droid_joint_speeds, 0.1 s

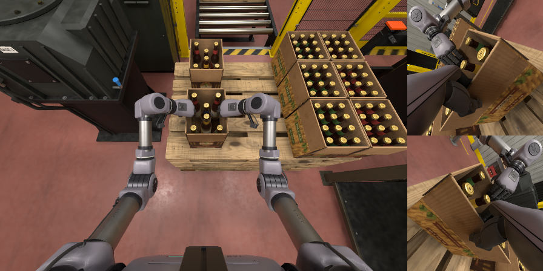R joints 28 6 85 -137 89 88, 570 -113 782, 40 -1 -92, 0 100 -1, 0, tips 15 41 123, 21 56 125, 5 57 125, -12 57 122, -30 56 109. L joints 28 2 85 -141 90 88, 570 81 783, 41 0 -91, 2 100 1, 0, tips 15 -37 124, 21 -52 125, 5 -52 125, -11 -52 123, -29 -51 110. Torso joints 312. Base. Head 0 69. Camera 214 0 1399, 36 0 -93, 0 -100 0

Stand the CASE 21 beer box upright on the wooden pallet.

[-0.02, 0.01, -0.02, 0.01, -0.03, -0.03, 1.00, 0.000, 0.000, 0.000, 0.000, 0.000, 0.000, 0.000, 0.000, 0.000, 0.000, 0.000, 0.000, 0.000, 0.000, 0.000, -0.01, -0.02, -0.04, -0.01, -0.04, -0.03, 1.00, 0.000, 0.000, 0.000, 0.000, 0.000, 0.000, 0.000, 0.000, 0.000, 0.000, 0.000, 0.000, 0.000, 0.000, 0.000, 0.000, 0.000, 0.000, 0.00, 0.00, 0.00]
